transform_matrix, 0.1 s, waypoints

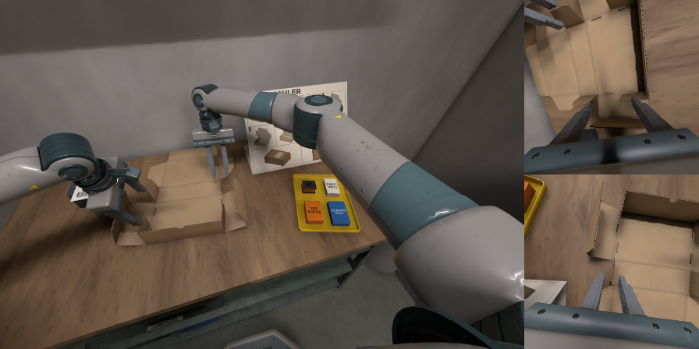R 679 1 920, -26 2 -97, 7 100 0, 32. L 568 246 956, 27 -3 -96, -96 7 -28, 93. Base. Head -14 46. Camera 134 -18 1459, 67 -17 -72, -24 -97 0
right matrix: -0.963 0.070 -0.261 0.679 0.068 0.998 0.016 0.001 0.262 -0.002 -0.965 0.920; gripper: 0.032
left matrix: -0.073 -0.959 0.273 0.568 -0.997 0.066 -0.034 0.246 0.015 -0.275 -0.961 0.956; gripper: 0.093
base: 0.000 0.000 0.000
head: -0.243 0.803

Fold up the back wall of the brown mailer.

right matrix: -0.927 0.071 -0.368 0.680 0.064 0.998 0.029 0.005 0.369 0.003 -0.929 0.892
left matrix: -0.072 -0.959 0.274 0.569 -0.997 0.066 -0.031 0.247 0.011 -0.275 -0.961 0.954
base: 0.000 0.000 -0.001
head: -0.257 0.784
